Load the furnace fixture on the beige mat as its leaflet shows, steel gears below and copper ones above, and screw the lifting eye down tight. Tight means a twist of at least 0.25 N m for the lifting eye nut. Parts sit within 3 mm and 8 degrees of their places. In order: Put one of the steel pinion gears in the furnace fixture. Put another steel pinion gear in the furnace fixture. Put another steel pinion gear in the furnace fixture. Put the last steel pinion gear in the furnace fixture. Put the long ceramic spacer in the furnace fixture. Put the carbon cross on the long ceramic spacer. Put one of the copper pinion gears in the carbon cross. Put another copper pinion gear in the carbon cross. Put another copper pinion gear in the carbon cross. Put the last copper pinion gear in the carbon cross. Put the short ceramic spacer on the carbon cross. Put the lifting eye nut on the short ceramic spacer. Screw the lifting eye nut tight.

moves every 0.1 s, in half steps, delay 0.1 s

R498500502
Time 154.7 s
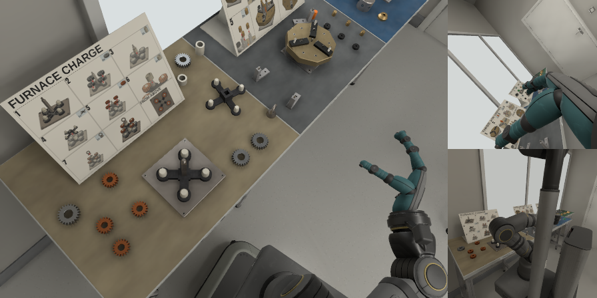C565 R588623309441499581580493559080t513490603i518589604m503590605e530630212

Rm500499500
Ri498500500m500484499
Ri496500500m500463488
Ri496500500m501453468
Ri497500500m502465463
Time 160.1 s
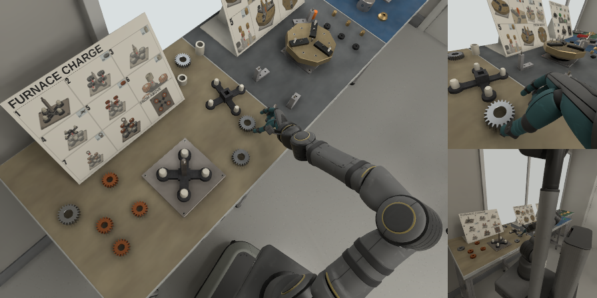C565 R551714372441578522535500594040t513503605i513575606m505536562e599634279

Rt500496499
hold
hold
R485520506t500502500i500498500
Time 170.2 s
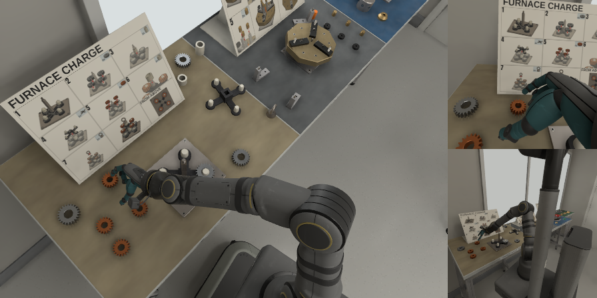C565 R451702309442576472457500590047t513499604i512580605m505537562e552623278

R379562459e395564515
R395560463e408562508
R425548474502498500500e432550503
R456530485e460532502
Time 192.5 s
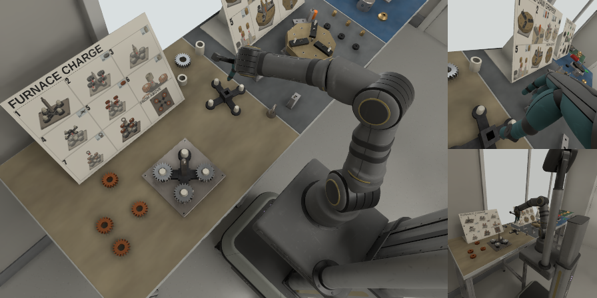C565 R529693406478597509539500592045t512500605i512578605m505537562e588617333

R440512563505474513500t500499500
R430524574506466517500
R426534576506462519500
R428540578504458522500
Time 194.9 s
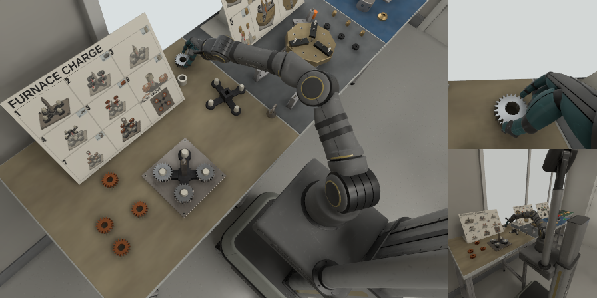C565 R489721435451587492484500599037t513505605i513573606m505537561e576658366

hold
Ri500501500
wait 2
Rt500501500i500497500
Rt500503500i500495500
hold
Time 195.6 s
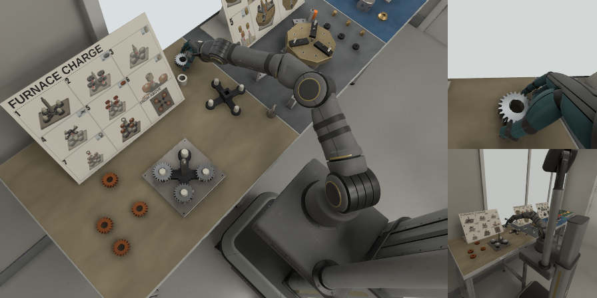C565 R488723435451587492484500599042t513501605i513575605m505537562e575659366

Rt500503500i500495500
Rt500503500i500495500
Ri500495500
Rt500503500i500501500
Ri500496500
Rt501511500i501487499m500500498
Rt501519499i502478497m500500497
R502496498t501521498i502478496
R506472483t501523497i502477496m500500497
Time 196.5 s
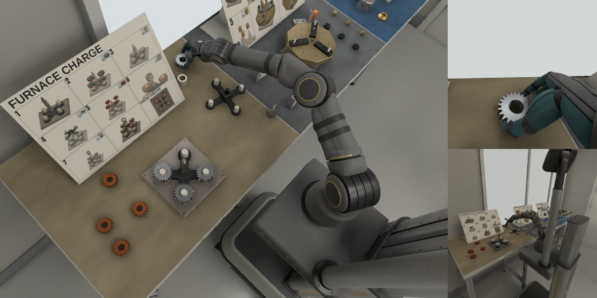C565 R488723435451587492484500599034t513506605i513569605m505537560e575659366

R514446462500496500500i502478496
R529432430500490502500m500500497
R542436401500482500500
R549452378500476500500e558382445
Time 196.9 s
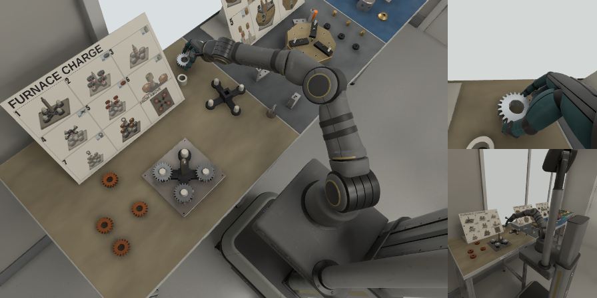C565 R490716429450586491481500598034t512506605i512569605m505537557e578652365

R554468365500474500500m500500498
R551480358498472498500
R546486352498470498500
R534488349498468498500m500500498
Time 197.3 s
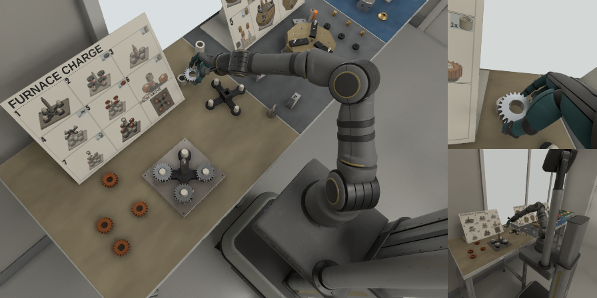C565 R498710409452586485468499595034t512506605i512569605m505537555e586633355

R522490347498468498500
R507490346498468498500
R495492348498468500500
R485492347498468500500
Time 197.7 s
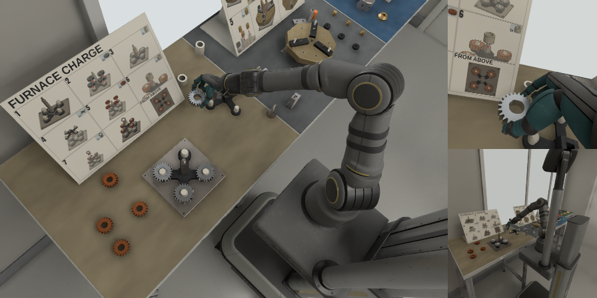C565 R502708385456587477453499588034t512506605i512569605m505537553e589622343

R475492348500468500500
R467494349500470500500
R464498353500472500500
R466508371498478500500
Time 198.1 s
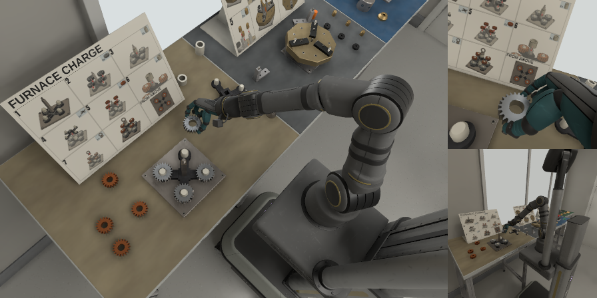C565 R498707361460587470439499579034t512506605i512569605m505537553e587616330

R472516394498484500500
R482516431
R490510463
R496502486500498500500
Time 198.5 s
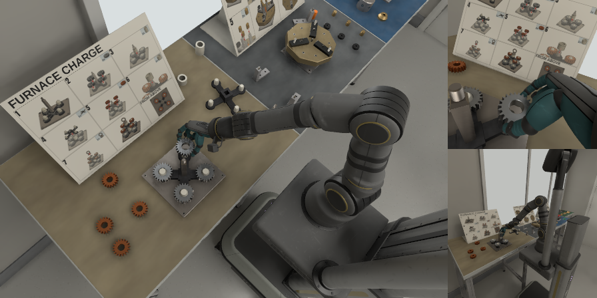C565 R494709345463587466433500574034t512506605i512569605m505537553e583615323

hold
hold
hold
R500504502
R498508502
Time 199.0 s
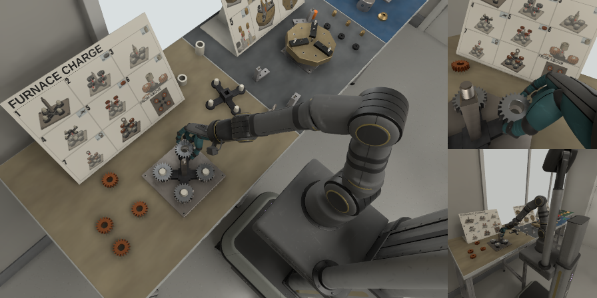C565 R494709344463587466432500573034t512506605i512569605m505537553e582615322

R498516502
R498522502
R500528502
R500530502t503523497m500501499
